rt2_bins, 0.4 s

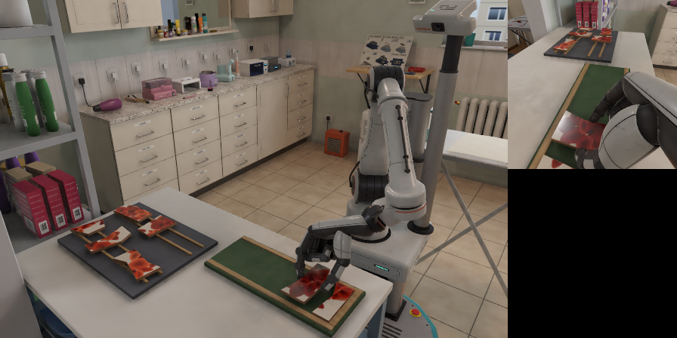R 553 45 49, 56 -7 -83, -12 -99 0, 31, tips 21 30 176, 21 101 177, 9 64 89, -15 61 80, -31 59 72. Base. Camera 1244 387 686, -73 -55 -41, -59 81 -2

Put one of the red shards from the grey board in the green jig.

0 127 127 124 127 124 129 224 127 127 129 128 128 128 128 128 128 128 128 128 128 128 128 128 128 128
